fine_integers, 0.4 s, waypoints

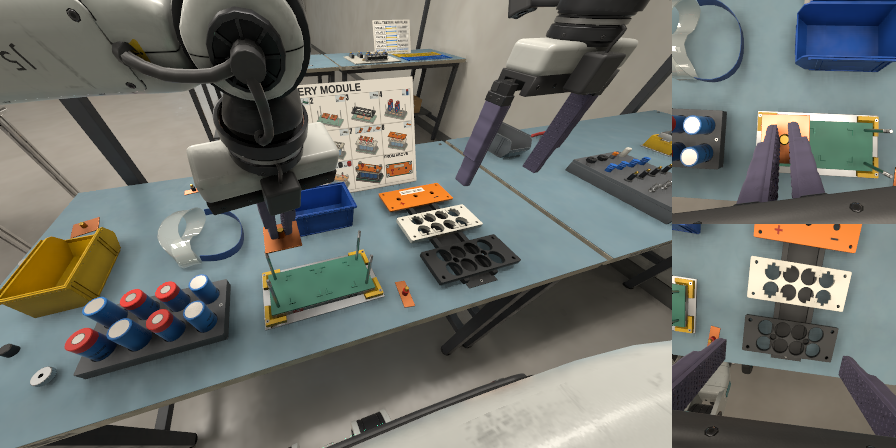R 381 -373 228, 0 0 -100, 0 -100 0, 128. L 404 -6 175, 34 7 -94, 18 -98 0, 11. Base. Camera 147 -23 426, 68 -20 -71, -28 -96 0
38080,-37327,22759,-31400,10,-11,12800,40356,-638,17475,-30461,-2728,-5400,1093,0,0,0

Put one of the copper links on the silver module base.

38117,-37300,22766,-31394,11,-10,12800,38736,-2545,8714,-30505,-2575,-5400,0,-2,10,1
